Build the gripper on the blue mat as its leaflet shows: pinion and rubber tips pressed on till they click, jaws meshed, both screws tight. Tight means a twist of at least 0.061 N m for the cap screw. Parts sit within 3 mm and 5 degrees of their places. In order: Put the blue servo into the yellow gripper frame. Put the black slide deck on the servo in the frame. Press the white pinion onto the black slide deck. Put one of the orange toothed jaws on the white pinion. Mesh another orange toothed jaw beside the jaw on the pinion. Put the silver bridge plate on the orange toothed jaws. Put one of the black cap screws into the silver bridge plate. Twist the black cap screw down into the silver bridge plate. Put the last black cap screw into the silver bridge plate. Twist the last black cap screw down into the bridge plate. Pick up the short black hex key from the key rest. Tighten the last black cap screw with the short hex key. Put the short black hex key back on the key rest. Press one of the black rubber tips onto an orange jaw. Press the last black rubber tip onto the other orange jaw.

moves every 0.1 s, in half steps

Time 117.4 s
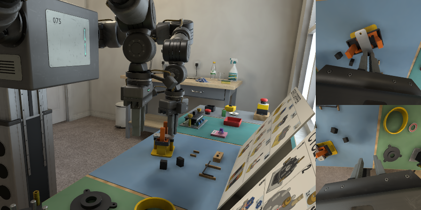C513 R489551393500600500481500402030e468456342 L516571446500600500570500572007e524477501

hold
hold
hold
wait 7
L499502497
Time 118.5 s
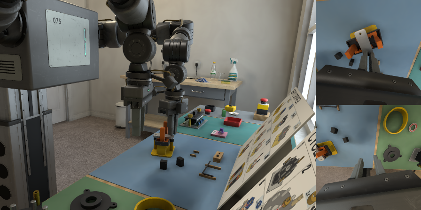C513 R489551393500600500481500402030e468456342 L516571446500600500570500572007e524478501

hold
hold
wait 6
L500502500
hold
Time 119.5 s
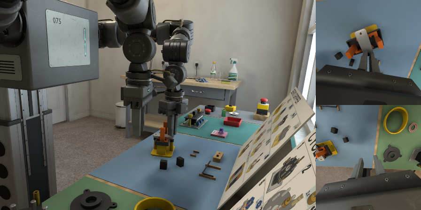C513 R489551393500600500481500402030e468456342 L516571446500600500570500572007e524478501

L502502501
L502502501
hold
hold
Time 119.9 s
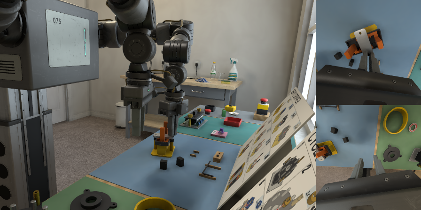C513 R489551393500600500481500402030e468456342 L516572446500600500570500572007e524478501

hold
hold
hold
hold
hold
hold
L499500502
L500502500
hold
hold
L500504500
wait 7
L499504502500518500500
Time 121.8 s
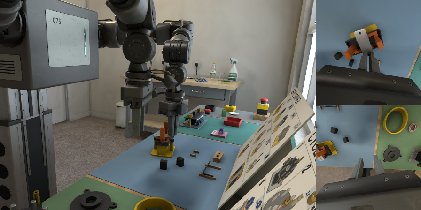C513 R489551393500600500481500402030e468456342 L516572446500600500570500572007e524478501

L499504502500540500500e498490495
L499504502500566500500
L499504502500584500500
L499504502500596500500
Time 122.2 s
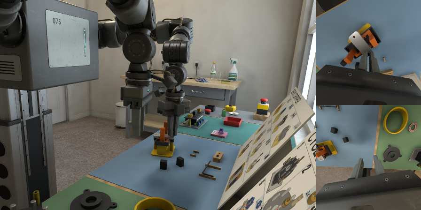C513 R489551393500600500481500402030e468456342 L516572446500600499591500541007e524476500

L499504502501598498500e495482485
L499504502501600498500
L499504502502600501500
L499504502502600501500
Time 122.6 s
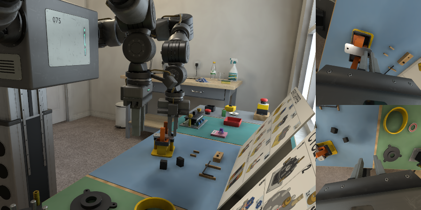C513 R489551393500600500481500402030e468456342 L516572446500600500597500477007e523472499

L499504502500600500500e495482487
L499504502500600500500
L499504502500598500500
L499504502500600500500
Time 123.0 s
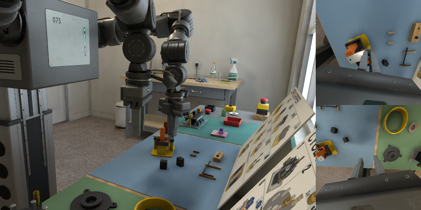C513 R489551393500600500481500402030e468456342 L516572446500600500557500418007e522468497

L499502502500600500500e494480489
L499502502500600500500
L499502502501596498500
L499504502500580500500
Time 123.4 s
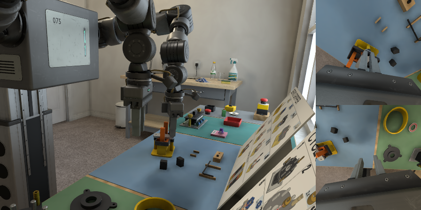C513 R489551393500600500481500402030e468456342 L516572446500600500504500400007e521465495

L500504500500560500500
L500504500500536500500
hold
hold
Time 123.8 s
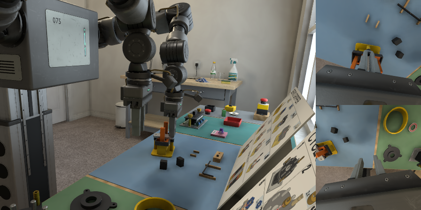C513 R489551393500600500481500402030e468456342 L516572446500600500476500403007e521464494

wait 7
L499504502
hold
hold
L499504502502520501500e497492492
L499504502502542501500
L500504500500570500500e501504498
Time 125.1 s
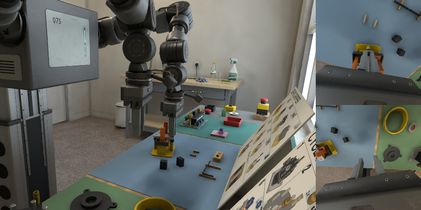C513 R489551393500600500481500402030e468456342 L516572446500600500464500407007e520463493

L500504500500590500500
L500504500500604500500
L500504500500608500500e500502500
L500504500500608500500
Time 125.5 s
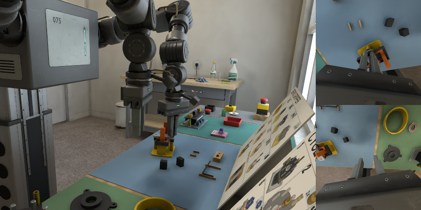C513 R489551393500600500481500402030e468456342 L516572446500600500415500447007e520463493

L498504499500606500500e501502503
L498502499500608500500e502508501
L500502500500608500500
L500502500501608503500
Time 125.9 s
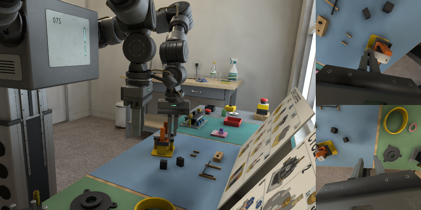C513 R489551393500600500481500402030e468456342 L516572446501600500403501524007e520462493

L500502500502608501500e501506498
L500502500500608500500
L500502500500608500500e502504505
L499502502499608502500e501502503
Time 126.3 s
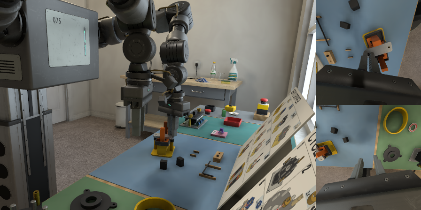C513 R489551393500600500481500402030e468456342 L516572446500600500435500576007e521463493

L499502502500604500500
L499502502500588500500
L497502501500566500500
L497502503502536501500
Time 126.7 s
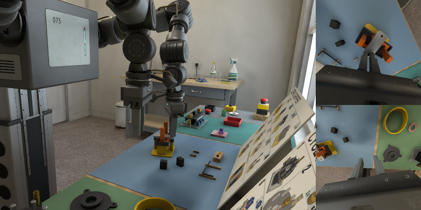C513 R489551393500600500481500402030e468456342 L516572446500600499489501599007e520462493

hold
hold
hold
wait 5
L499502502500500500515
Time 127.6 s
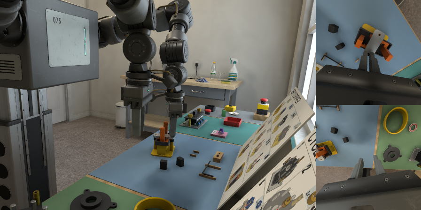C513 R489551393500600500481500402030e468456342 L516572446500600500495500600007e520461493

L499500502500500500509
hold
hold
L500500500
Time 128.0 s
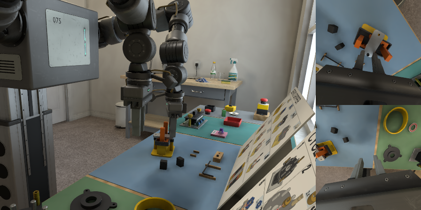C513 R489551393500600500481500402030e468456342 L516572446500600500495500600017e520461493

hold
hold
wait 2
L500500500500478500500
L501500498500452500500
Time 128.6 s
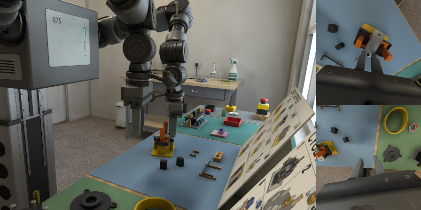C513 R489551393500600500481500402030e468456342 L516572446500600500491500600016e520462493

L501500498500420500500
L500500500500400500500
L497500501500388500500
L497500501500384500500
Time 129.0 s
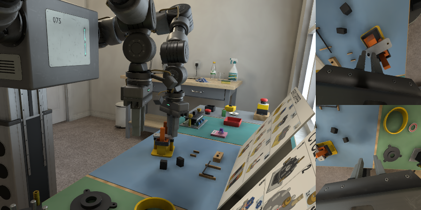C513 R489551393500600500481500402030e468456342 L516572446500600500429500570016e522467496

L500500500500382500500e506520511
L501498498500382500500
L500498500500382500500
L497500501500384500500
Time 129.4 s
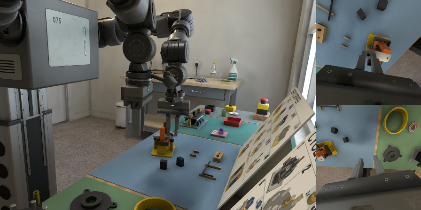C513 R489551393500600500481500402030e468456342 L516572446500600500400500509016e523470497

L499500502500384500500
L500500500500382500500e503518508
L500500500501382498500
L500502500500382500500
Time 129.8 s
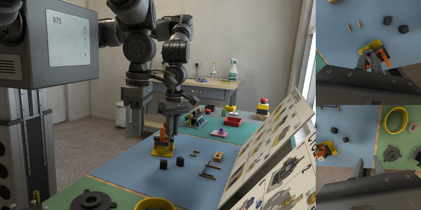C513 R489551393500600500481500402030e468456342 L516572446500600500429500430016e524475500

L500502500500382500500
L501500498500382500500
L498500499500382500500e502516505
L500500500500382500500e499496497
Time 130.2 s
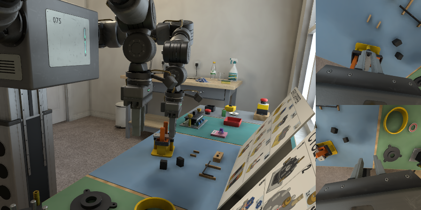C513 R489551393500600500481500402030e468456342 L516572446500600500490500400016e524478501

L500500500500384500500
L498500499500384500500e499500497
L498500499500382500500e498498495
L500500500502384501500e500492496
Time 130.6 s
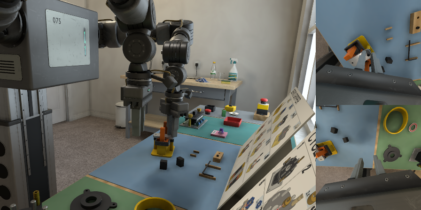C513 R489551393500600500481500402030e468456342 L516572446500600500563500422016e524478501

L500498500500384500500
L499498502500382500500e501496503
L499500502500382500500e500496500
L500500500500382500500
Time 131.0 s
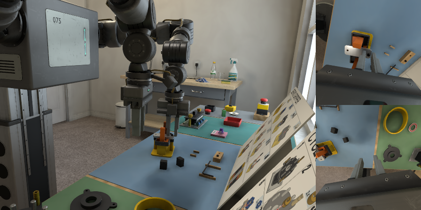C513 R489551393500600500481500402030e468455342 L516572446500600500599500488016e524477500

L500500500500382500500e500502500
L500500500500386500500e499494497
L500498500500404500500
L500500500500430500500
